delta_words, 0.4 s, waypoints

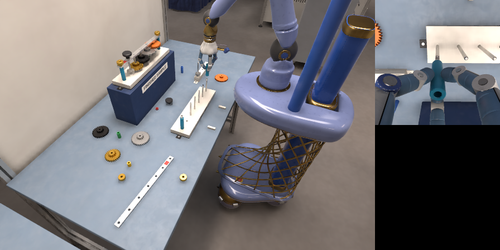R 105 643 1054, 0 100 0, -81 0 -59, 12, tips 0 -13 146, 12 7 146, -13 7 146. Base. Camera 822, 0 71 70, 100 0 0

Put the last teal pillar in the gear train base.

R down 7 cw 1 tipleft 1 close 12t500512494i485492491m515489491 B500500500
